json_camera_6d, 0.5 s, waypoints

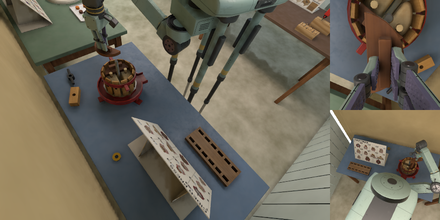R -272 -291 735, -12 49 86, -37 78 -50, 15. Base. Camera 840, 12 -49 -86
{"arm": {"position": [-0.272, -0.291, 0.735], "rotation": [0.922, 0.377, -0.088, -0.369, 0.784, -0.500], "gripper": 0.015}, "base": [0.000, 0.000, 0.000]}

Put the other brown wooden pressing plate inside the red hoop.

{"arm": {"position": [-0.207, -0.241, 0.704], "rotation": [0.908, -0.300, 0.293, 0.404, 0.815, -0.415], "gripper": 0.001}, "base": [-0.001, 0.000, 0.000]}
